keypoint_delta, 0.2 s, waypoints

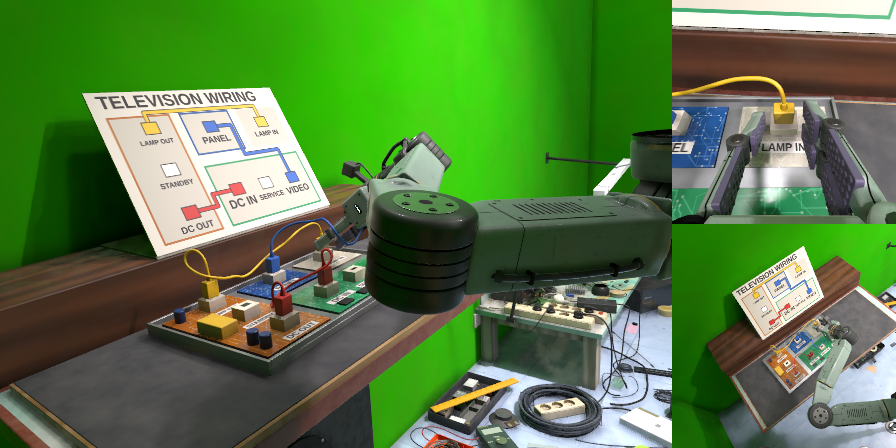R -28 236 921, -64 59 49, 60 -1 80, 38. Base. Camera 308, -2 22 97, 100 8 0

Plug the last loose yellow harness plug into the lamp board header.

R501496499
